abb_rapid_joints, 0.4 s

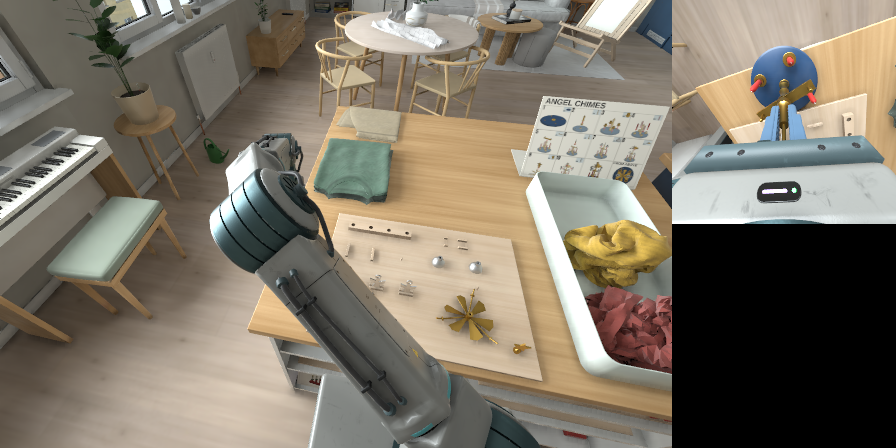R joints -66 54 -47 79 41 64 117, 529 384 179, 0 1 -100, 97 -25 0, 11. Torso joints 613. Base. Head 10 48. Camera 1 164 782, 66 11 -74, 17 -99 0
MoveAbsJ [-65.9,53.5,-46.6,79.4,41.0,64.4,117.4], vmax, fine, tool0;
g_MoveTo 11.4;
Set_torso [612.7];
Set_base [0.0,0.0,0.0];
Set_head [9.9,48.1];

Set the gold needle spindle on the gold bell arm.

MoveAbsJ [-67.3,55.2,-50.0,79.3,44.1,65.7,132.3], vmax, fine, tool0;
g_MoveTo 0.0;
